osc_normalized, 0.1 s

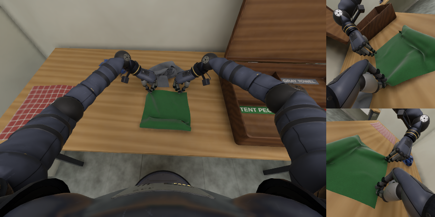R 602 -97 38, 0 2 -100, 7 100 2, 0, tips 14 40 125, 24 52 126, 7 55 126, -10 40 63, -21 40 57. L 605 71 42, 0 -2 -100, 1 100 -2, 0, tips 14 -37 126, 24 -47 125, 8 -50 127, -10 -43 56, -22 -42 51. Base. Head 0 58. Camera 119 0 620, 53 0 -85, 0 -100 0

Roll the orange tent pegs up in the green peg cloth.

[0.006, 0.005, -0.014, -0.007, 0.001, 0.014, 0.09, -0.001, -0.026, -0.005, -0.002, 0.027, -0.005, -0.005, 0.025, -0.006, 0.000, 0.000, 0.006, 0.000, 0.000, 0.000, 0.000, 0.000, 0.000, 0.000, 0.000, 0.000, 1.00, 0.000, 0.000, 0.000, 0.000, 0.000, 0.000, 0.000, 0.000, 0.000, 0.000, 0.000, 0.000, 0.000, 0.000, 0.000, 0.000, 0.000, 0.000, 0.000, 0.000]
